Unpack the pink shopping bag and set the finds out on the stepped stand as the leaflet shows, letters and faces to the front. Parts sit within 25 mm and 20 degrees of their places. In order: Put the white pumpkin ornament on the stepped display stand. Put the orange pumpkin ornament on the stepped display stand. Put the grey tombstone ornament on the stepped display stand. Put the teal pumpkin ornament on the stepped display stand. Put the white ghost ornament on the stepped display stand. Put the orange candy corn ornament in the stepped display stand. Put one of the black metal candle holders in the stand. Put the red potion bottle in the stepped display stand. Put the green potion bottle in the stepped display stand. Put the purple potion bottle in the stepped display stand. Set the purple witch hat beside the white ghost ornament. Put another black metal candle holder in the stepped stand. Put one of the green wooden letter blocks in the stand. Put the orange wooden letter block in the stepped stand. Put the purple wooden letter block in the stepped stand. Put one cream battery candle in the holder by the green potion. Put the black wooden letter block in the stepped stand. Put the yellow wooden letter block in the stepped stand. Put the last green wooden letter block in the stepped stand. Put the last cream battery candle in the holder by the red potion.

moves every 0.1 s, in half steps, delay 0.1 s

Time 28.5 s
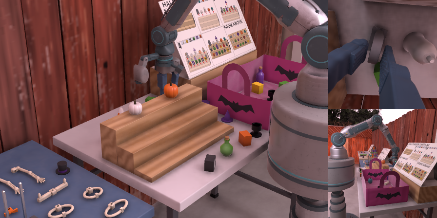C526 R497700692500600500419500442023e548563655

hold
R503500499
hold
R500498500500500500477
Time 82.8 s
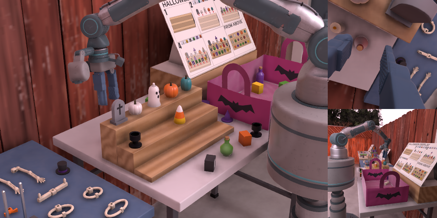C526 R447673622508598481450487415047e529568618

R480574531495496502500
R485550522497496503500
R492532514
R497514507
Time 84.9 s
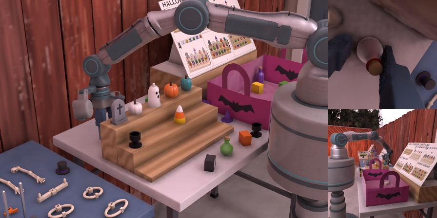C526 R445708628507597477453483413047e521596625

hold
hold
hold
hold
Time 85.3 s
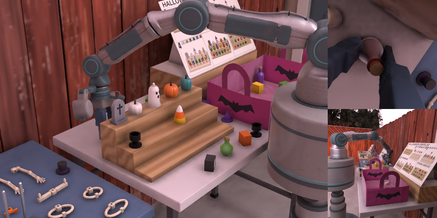C526 R445708628508597477453483413033e521596625

R503490499
R503480499
R503460499
R504442500
R504434500
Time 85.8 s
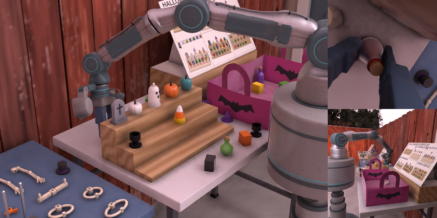C526 R445704628507597477453483413033e521594625

R503440499
R503458499
R503478499
hold
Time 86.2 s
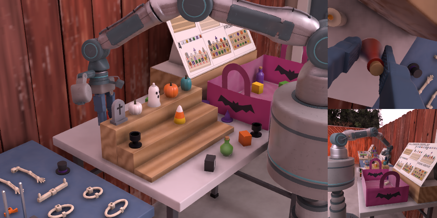C526 R445693628507597477453483413033e523586624

hold
R510486502
R520472504
R533448509
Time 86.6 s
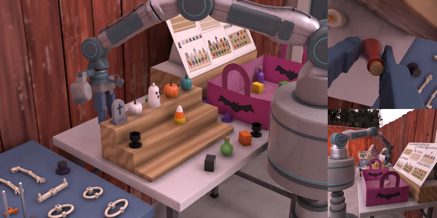C526 R446692628508597477453483413033e524585624

R550430511
R565410515
R575398516501500498500
R579392518
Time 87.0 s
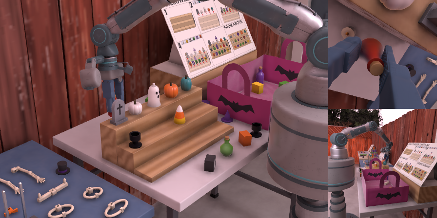C526 R455679630507597477453482413033e531568625

R581392519
R585402518
R592414517
R602442518
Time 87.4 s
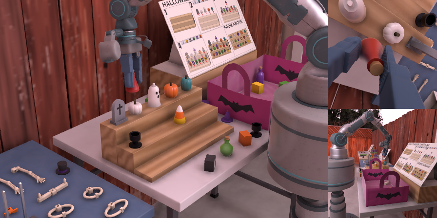C526 R471658633506597477453483413033e546546625

R610470521
R615508523
R614536521
R607562518
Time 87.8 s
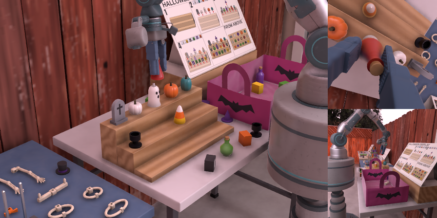C526 R493652638507597477453483413033e561533625

R594576517
R580582516
R566582513
R550576509
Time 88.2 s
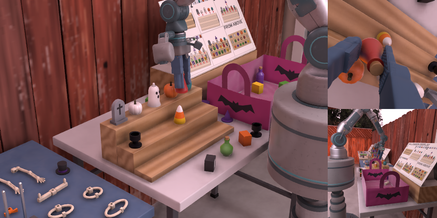C526 R512667641507597476453483413033e564532630

R536566506
R525554503
R514544501
R506532500
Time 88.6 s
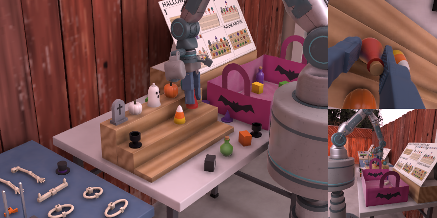C526 R520682643508597477453483413033e559538635

R503520499
R500510500
R503506499
R503508499
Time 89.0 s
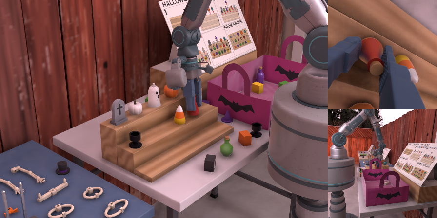C526 R521687643508597477453483413033e556541636

R503510499499500502515
R503508499
hold
hold
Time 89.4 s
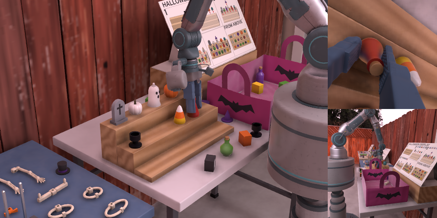C526 R521689642507597476453482413038e555542637

hold
hold
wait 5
R500486496
R498472495
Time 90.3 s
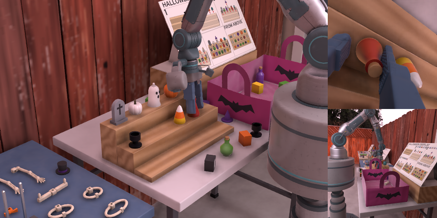C526 R521690642507597477453483413048e555542637

R498448495
R501428496502500501500
R507416488504496501500
R514420475506492502509
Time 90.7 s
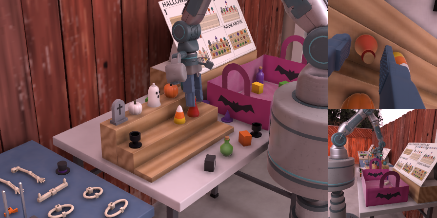C526 R521680642507597477453483413048e560536633

R521448457511486504500
R529484443515482506500
R535528432517480507500
R537558433517478507500
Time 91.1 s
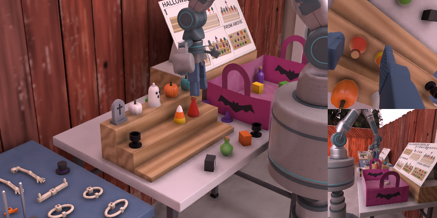C526 R524670633505599485462489408057e570527623

R533576438514480508500
R527576446510484506500
R522562459509488505500
R517542472507492505500
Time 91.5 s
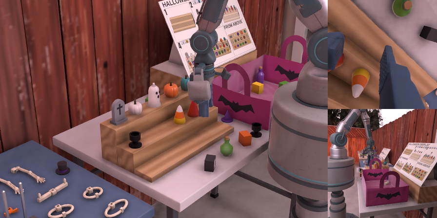C526 R531684621502600497475497403057e562530616

R511522483503496503500
R505510493501498503500
R503502499
hold
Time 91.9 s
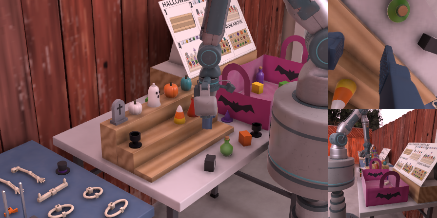C526 R533691616500600500479500402057e556534613

hold
B496501500
B483502500
B468503500
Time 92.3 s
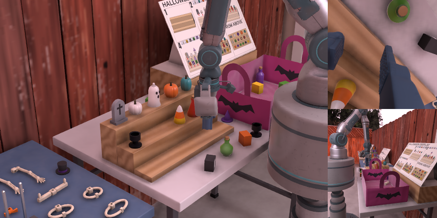C526 R533691616500600500479500402057e556534612

B457503500
B457503500
B467503500
B483502500
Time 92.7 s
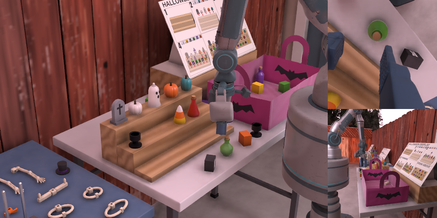C526 R545690605500600500479500402057e568534602

hold
hold
hold
hold
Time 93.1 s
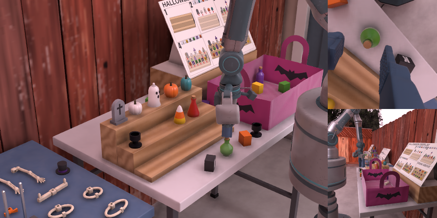C526 R547691603500600500479500402057e571534599

R504504500
R504512501
R503522503
R503532503500502500500
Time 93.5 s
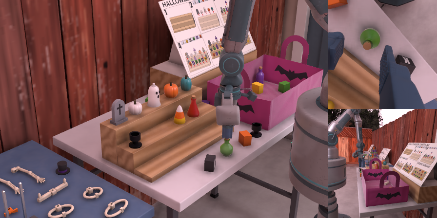C526 R548692603500600500479500402057e570535600

R506546502
R506554502
R504554501
R504550501
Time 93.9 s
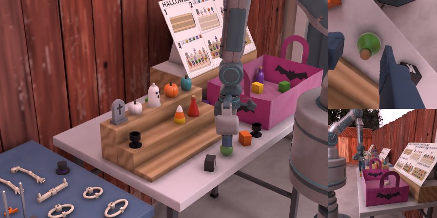C526 R548702604500600500479500402057e561543601

R505540504
R504528506
R502512505
hold
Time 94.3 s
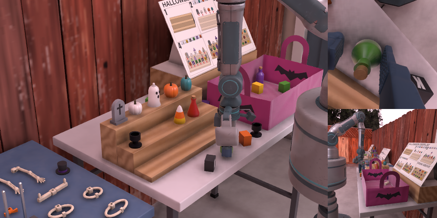C526 R548711604500600500479500402057e554551603

hold
R503498499500500500476
hold
R502498501
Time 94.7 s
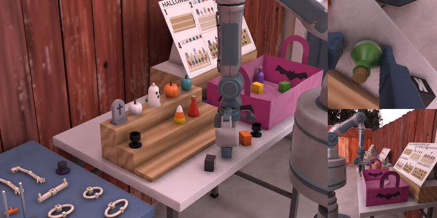C526 R548711604500600500478500402057e554552603

hold
R502494501
R503484499
R503472499
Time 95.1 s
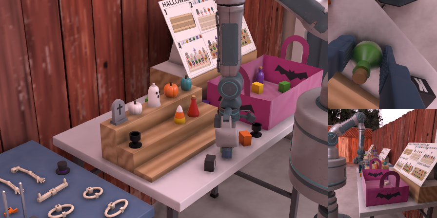C526 R548711605500600500478500402042e554552603

R501454498
R501440498
R502438501
R502448501
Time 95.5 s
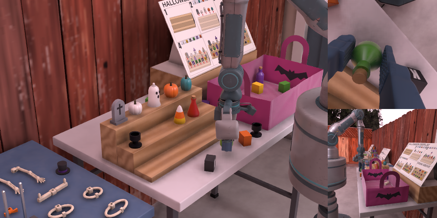C526 R548703604500600500479500402042e561544602

R502470501
hold
R502498501
hold
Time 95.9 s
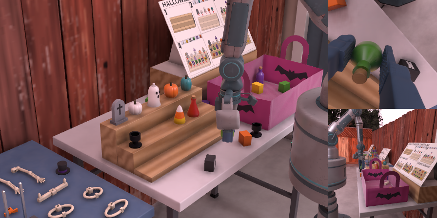C526 R548696604500600500478500402042e566538601

R500496500
R492494499499502502500
R477492498499506502500
R453486499500512500500
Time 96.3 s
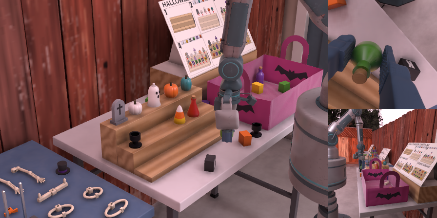C526 R547696604500600500478500402042e566538601

R431482497500516500500
R405476497500522500500
R387472497500524500500
R379468498501526503500
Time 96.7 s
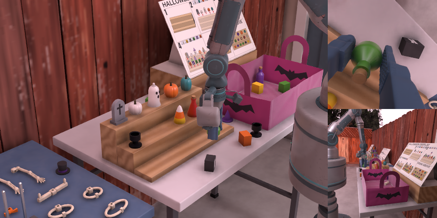C526 R533693604500600500467500406042e565539599

R379468498501528503500
R383468497499528502500
R386468496499526502500
R392472497499524502500
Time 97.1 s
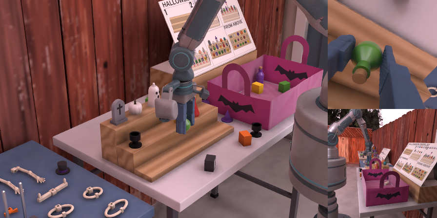C526 R508687603501600500449501414042e561543597

R403480497501522503500
R425494499501518503500
R447504499499514502500
R471512497
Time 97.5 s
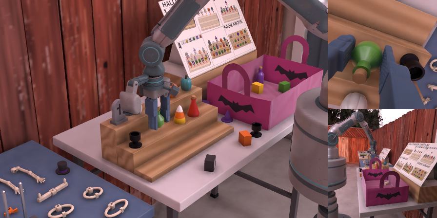C526 R487683603501600501436501423042e554551597

R488516498
R498512499501500503500
R500504500
hold
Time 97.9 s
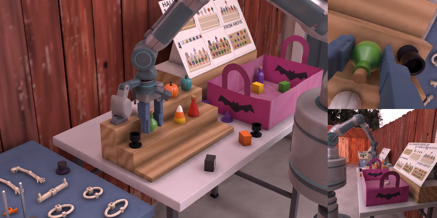C526 R483687602500600500433500426042e551555597

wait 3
R504498501
hold
R504496501
hold
hold
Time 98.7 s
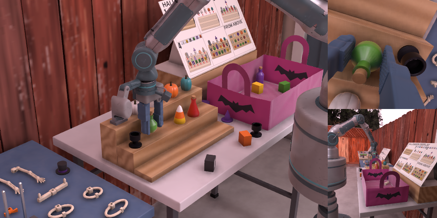C526 R483687602500600500433500426042e551555597

hold
R503508499
R503518499
R503524499
R502520501
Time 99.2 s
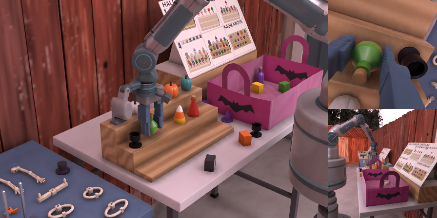C526 R483689602500600500433500426042e550556597

R503514499
R503508499500502500517
hold
hold
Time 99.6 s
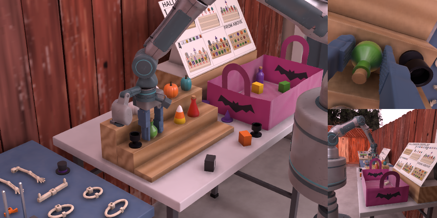C526 R483693602500600501433500426042e548559597

hold
R504498501
hold
hold
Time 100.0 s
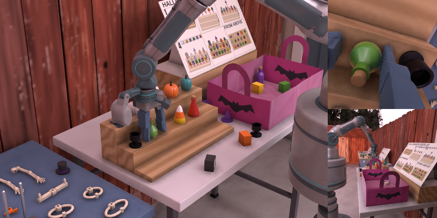C526 R483693602500600501433501426059e548559597

hold
R501484498
R500466496
R500440496
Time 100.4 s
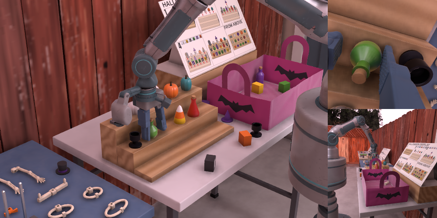C526 R483691602500600500433500426059e549558597

R504418501
R509402514
R521402530
R536422551
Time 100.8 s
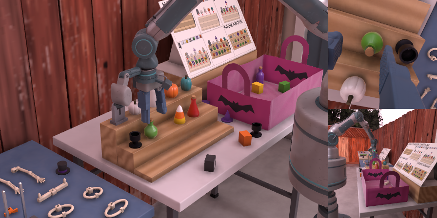C526 R484675603500600501433500426059e555549596

R552444570
R568466589
R579480601
R585490608
